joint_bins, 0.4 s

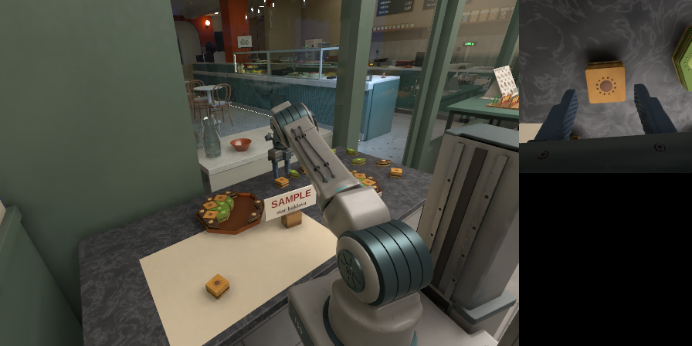R joints 90 64 -24 50 23 70 -41, -60 -683 921, 0 0 -100, -93 -37 0, 58. Torso joints 545. Base. Camera 330 231 1415, -27 -86 -44, -94 33 -6

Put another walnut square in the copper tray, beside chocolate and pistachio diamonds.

128 133 129 128 129 122 130 134 128 128 128 128
